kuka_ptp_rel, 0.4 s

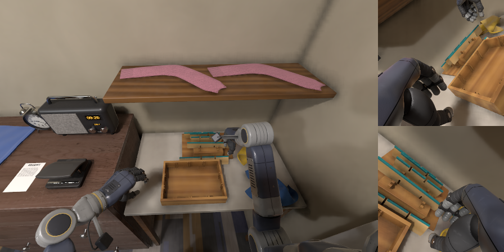R joints 7 23 -10 107 2 -93 4, 509 -189 947, 0 0 -100, 100 0 0, 29, tips 15 25 124, 21 68 125, 4 69 125, -12 69 122, -28 71 109. L joints 9 -20 15 128 60 -72 -59, 369 152 936, 37 -29 -88, -70 54 -47, 29, tips 15 -25 124, 21 -69 125, 4 -69 125, -12 -70 122, -28 -72 109. Torso joints 609. Base. Head -3 44. Camera 114 -4 1473, 71 -4 -70, -5 -100 0

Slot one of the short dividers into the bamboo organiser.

R: PTP_REL {A1 -3.54, A2 4.54, A3 -1.29, A4 -8.97, A5 -1.57, A6 4.31, A7 4.14}
R: GRIP(7.8)
R: SET_thumb({thumb_x 1.6, thumb_y 14.8, thumb_z -4.5})
R: SET_index({index_x 0.0, index_y -6.6, index_z -2.3})
R: SET_middle({middle_x 0.0, middle_y -3.4, middle_z -2.1})
L: PTP_REL {A1 0.02, A2 0.04, A3 0.05, A4 0.11, A5 0.00, A6 -0.13, A7 0.09}
L: GRIP(29.3)
